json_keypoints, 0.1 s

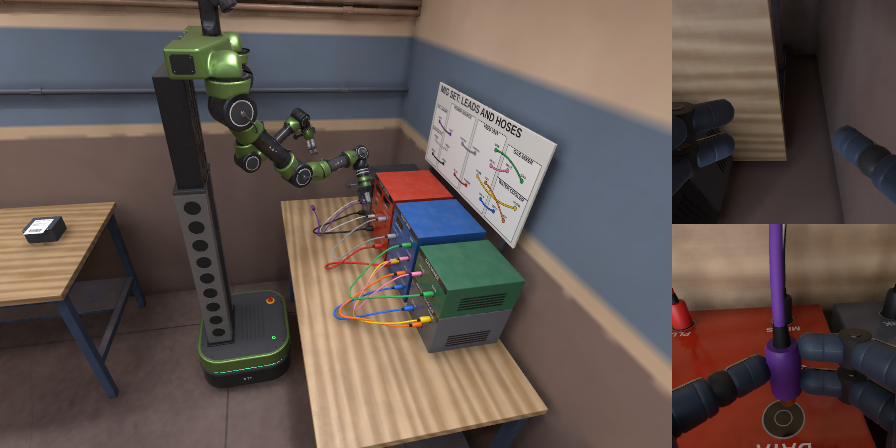R 630 -12 194, 14 0 -99, -2 100 -1, 14, tips 0 -16 128, 12 16 130, -12 16 130. L 462 432 281, 34 -6 -94, 17 99 0, 60, tips 0 39 138, 12 -38 139, -12 -38 139. Base. Camera 145 -1390 1061, 20 80 -56, 98 -21 4
{"right": {"points": [613.0, -11.6, 312.7, 630.0, -29.1, 193.9, 629.2, 5.2, 193.7], "thumb": [0.0, -15.7, 128.4], "index": [11.5, 15.8, 130.4], "middle": [-11.5, 15.6, 130.0]}, "left": {"points": [421.7, 439.6, 393.9, 469.1, 471.9, 281.1, 455.4, 393.0, 281.2], "thumb": [0.0, 39.1, 137.7], "index": [11.5, -38.1, 138.7], "middle": [-11.5, -38.1, 138.6]}, "base": [0.0, 0.0, 0.000]}

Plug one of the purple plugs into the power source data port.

{"right": {"points": [617.4, -13.0, 310.4, 632.5, -23.5, 191.4, 632.3, -3.2, 191.3], "thumb": [0.0, -10.7, 125.4], "index": [11.5, 10.6, 127.4], "middle": [-11.5, 11.6, 128.0]}, "left": {"points": [421.1, 439.4, 394.1, 468.6, 471.8, 281.4, 454.8, 392.7, 281.4], "thumb": [0.0, 39.0, 136.9], "index": [11.5, -37.8, 138.0], "middle": [-11.5, -37.7, 138.0]}, "base": [0.0, 0.1, 0.000]}
